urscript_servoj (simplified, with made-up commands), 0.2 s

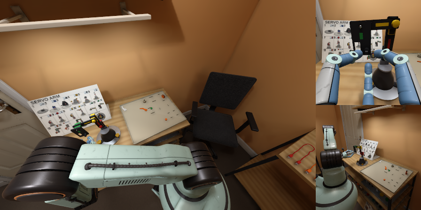R joints -50 57 110 -106 96 -71, 481 238 982, 90 -42 7, -34 -81 -48, 28, tips 0 -23 147, 19 11 147, -19 11 146. Torso joints 302. Base. Head -48 48. Camera 23 152 1553, 45 -50 -74, -74 -67 0
servoj([-0.8741, 0.9929, 1.9237, -1.8519, 1.6713, -1.2418])
rq_move(204)
set_thumb([0.000, -0.023, 0.147])
set_index([0.019, 0.011, 0.147])
set_middle([-0.019, 0.011, 0.146])
set_torso([0.302])
set_base([0.000, 0.000, 0.0000])
set_head([-0.8391, 0.8391])

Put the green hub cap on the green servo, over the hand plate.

servoj([-0.8816, 0.9934, 1.9237, -1.8427, 1.6733, -1.2417])
set_thumb([0.000, -0.022, 0.146])
set_middle([-0.018, 0.011, 0.146])
